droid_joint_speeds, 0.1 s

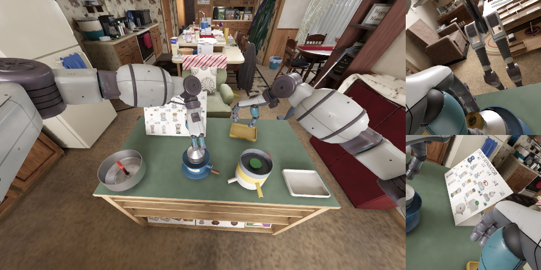R joints 74 50 -46 102 76 -70 -10, 740 -210 1012, 0 1 -100, 64 77 1, 62, tips 21 17 153, 29 99 154, 6 99 154. L joints 115 29 -106 91 129 -83 -104, 614 37 978, 0 1 -100, 93 37 0, 26, tips 20 -32 153, 31 -80 155, 5 -78 154. Torso joints 491. Base. Head 0 45. Camera 191 0 1459, 71 0 -71, 0 -100 0

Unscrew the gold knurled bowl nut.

[-0.01, 0.00, 0.00, -0.02, 0.00, 0.01, -0.01, 0.48, 0.000, 0.000, 0.000, 0.000, 0.000, 0.000, 0.000, 0.000, 0.000, -0.01, 0.15, -0.01, 0.12, 0.03, 0.39, 0.51, 0.90, 0.000, 0.000, 0.000, 0.000, 0.000, 0.000, 0.000, 0.000, 0.000, 0.003, 0.000, 0.000, 0.00, 0.00, 0.00]
